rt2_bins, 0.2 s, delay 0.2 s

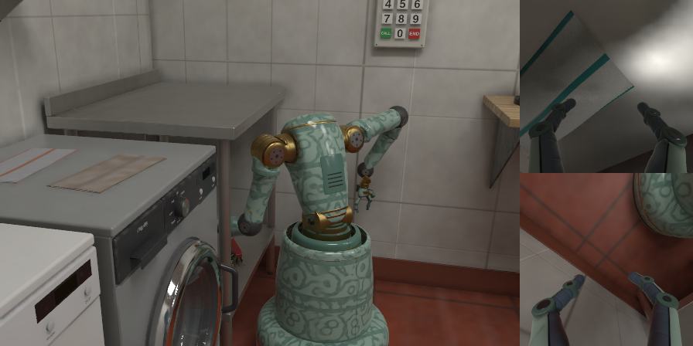R 219 -371 432, -1 0 -100, 0 100 0, 44, tips 0 -28 96, 0 28 97. L 367 346 318, 0 0 -100, -99 -13 0, 62, tips 0 37 96, 0 -36 97. Camera -1227 1028 1226, 81 -50 -31, -52 -85 1

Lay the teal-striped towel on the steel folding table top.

0 128 128 128 128 128 128 118 128 128 128 128 128 128 128 128 114 128 128 128 91 128 129 128 128 128 128
